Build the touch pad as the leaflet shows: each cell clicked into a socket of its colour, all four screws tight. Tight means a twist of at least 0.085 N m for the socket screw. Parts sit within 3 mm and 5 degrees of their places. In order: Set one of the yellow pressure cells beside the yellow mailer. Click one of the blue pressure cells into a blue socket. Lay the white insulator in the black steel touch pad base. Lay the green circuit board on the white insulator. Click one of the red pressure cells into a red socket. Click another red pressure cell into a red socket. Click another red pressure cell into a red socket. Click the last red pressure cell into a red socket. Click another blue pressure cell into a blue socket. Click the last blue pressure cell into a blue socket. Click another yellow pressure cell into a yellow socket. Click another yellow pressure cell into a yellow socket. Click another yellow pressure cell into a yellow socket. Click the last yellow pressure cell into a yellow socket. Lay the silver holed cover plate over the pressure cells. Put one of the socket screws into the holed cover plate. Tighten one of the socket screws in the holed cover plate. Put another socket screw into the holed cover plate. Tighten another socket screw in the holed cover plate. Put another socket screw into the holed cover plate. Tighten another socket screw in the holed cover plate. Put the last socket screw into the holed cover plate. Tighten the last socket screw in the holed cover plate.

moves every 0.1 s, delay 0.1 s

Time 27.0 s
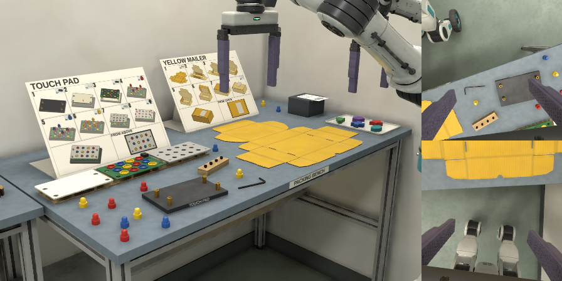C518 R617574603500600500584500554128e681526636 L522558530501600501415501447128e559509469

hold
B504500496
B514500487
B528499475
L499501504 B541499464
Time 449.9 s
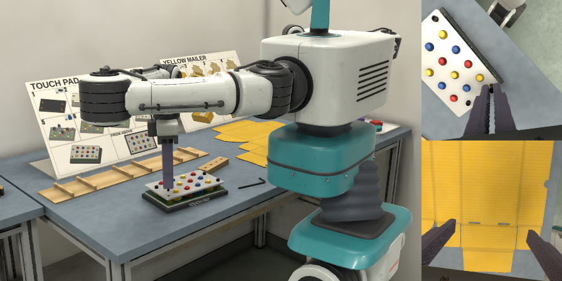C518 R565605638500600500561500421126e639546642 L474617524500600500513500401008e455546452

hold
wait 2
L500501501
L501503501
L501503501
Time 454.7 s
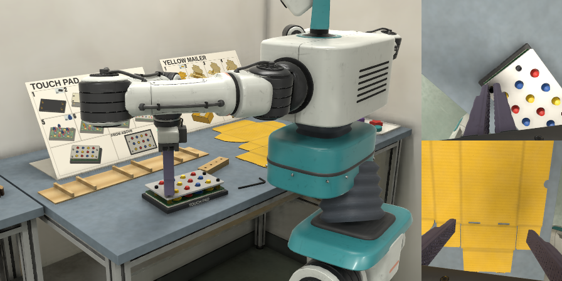C518 R565605638500600500561500421126e639546642 L473621524500600499509501600008e454547452

L499501501500553500500
L499500501500553500500
L499500501500553500500
L499501501501553500500e500498499
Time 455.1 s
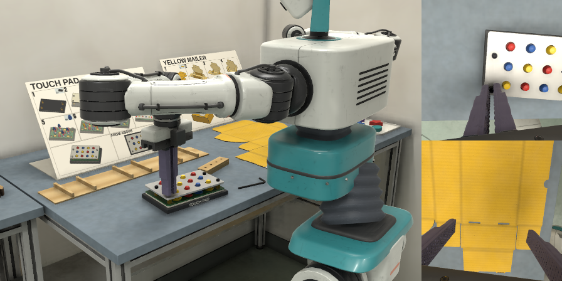C518 R565604638500600500561500421126e639547642 L473622525500600498571501570008e454546452

Re500498500 L499501501501551500500
L499501500500543500500
L499501500500532500507
L499501500500518500500e500497499
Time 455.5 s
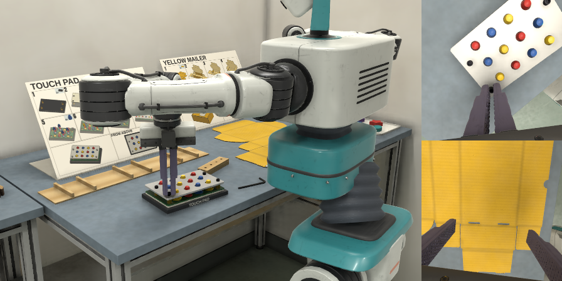C518 R565605638500600500561500421126e639546642 L474622525499600499600501503008e454547452

hold
hold
hold
hold
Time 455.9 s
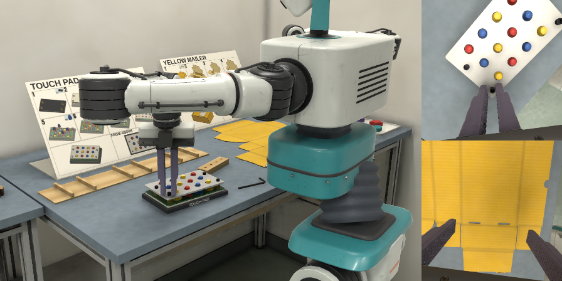C518 R565605638500600500561500421126e639546642 L474622525499600499600501498015e454546452

hold
L500498500500497500500
L500497500500493500500
L500498500500484500500
L500499500500475500500
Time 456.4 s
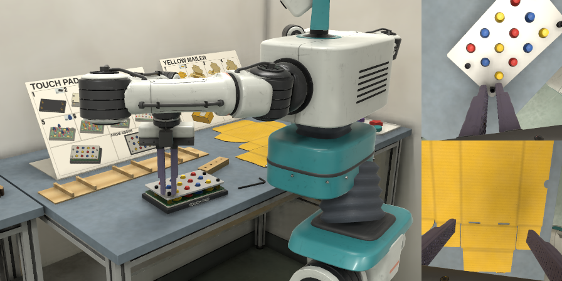C518 R565604638500600500561500421126e639546642 L474621525499600499600501506015e454546452

L500499500500463500500
L500500500500454501500
L501500500500450501500e500498501
Re500500500 L501500501501450500500
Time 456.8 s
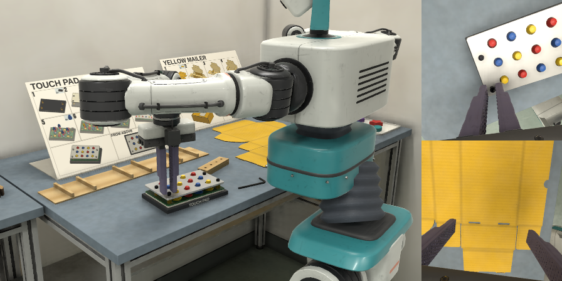C518 R565604638500600500561500421126e639546642 L473621525499600499585501553015e454546452

L500500501501450500500
L499501500500449500500
L500501500500449500500
L501500500500449500500
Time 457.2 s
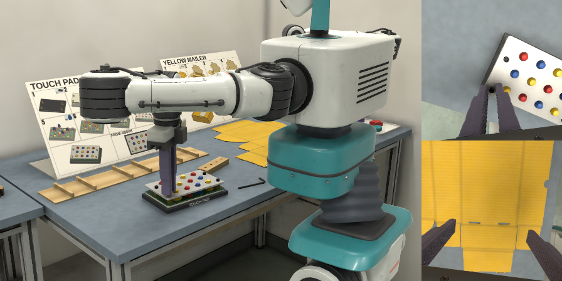C518 R565604638500600500561500421126e639546642 L473621524500600499514501599015e454546452

L501500500500449500500
L500500500500449500500
L500501500500450500500
L500502500500450500500e500498501
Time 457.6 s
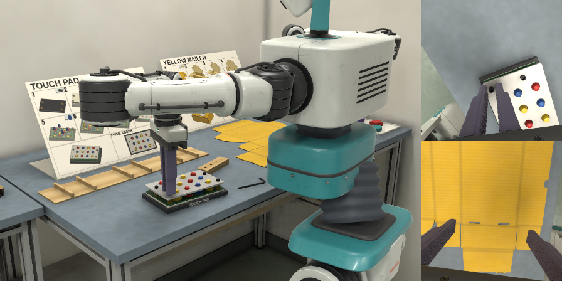C518 R565604638500600500561500421126e639546642 L473621524500600499441501581015e454547452

L499501500500449500500
L499501500500451500500
L500501500500459500500
L500501499500469500500
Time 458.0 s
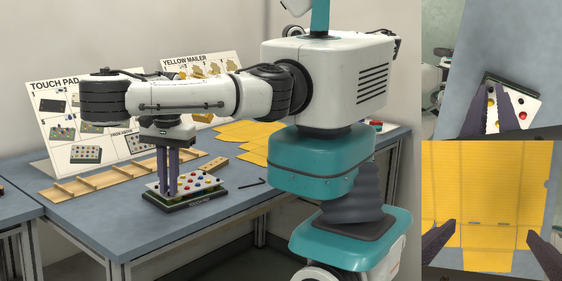C518 R565604638500600500561500421126e639546642 L473622523501600500402501520015e454547452

L500501499500483500500
hold
hold
L500500500500500500496
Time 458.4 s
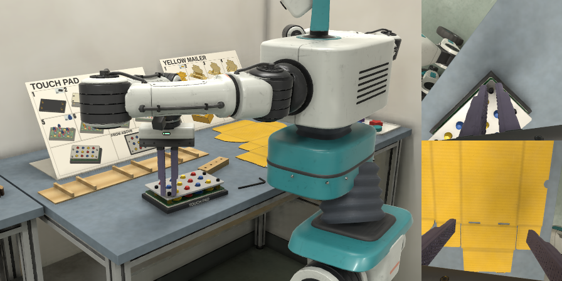C518 R565604638500600500561500421126e639546642 L474622523501600500400501499015e455547452

L501500500
hold
L501500501500501500497
hold
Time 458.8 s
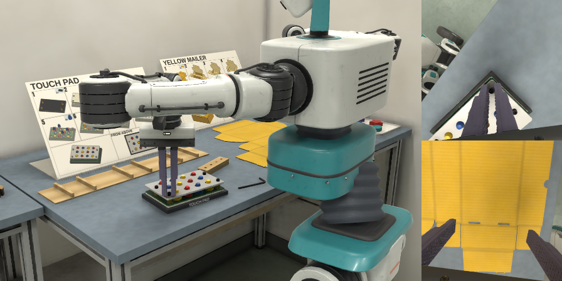C518 R565604638500600500561500421126e639546642 L474622523501600500400501498009e454547452

hold
L500500500500502500500
L500500500500512500497
L500500500500524500500
